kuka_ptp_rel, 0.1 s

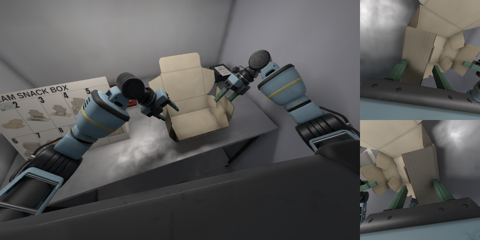R joints 74 43 -35 78 90 -99 17, 548 -296 134, -6 55 -84, 10 -83 -55, 67. L joints 77 14 -52 92 66 -84 67, 517 -35 135, 7 -54 -84, 10 -83 55, 67. Torso joints 440. Base. Head -11 53. Camera 167 -14 544, 59 -12 -80, -19 -98 0

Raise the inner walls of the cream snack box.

R: PTP_REL {A1 -0.47, A2 -0.20, A3 0.69, A4 0.32, A5 1.18, A6 0.36, A7 0.24}
R: GRIP(60.2)
L: PTP_REL {A1 -0.36, A2 -0.43, A3 0.59, A4 -0.30, A5 0.50, A6 1.12, A7 -0.52}
L: GRIP(59.6)
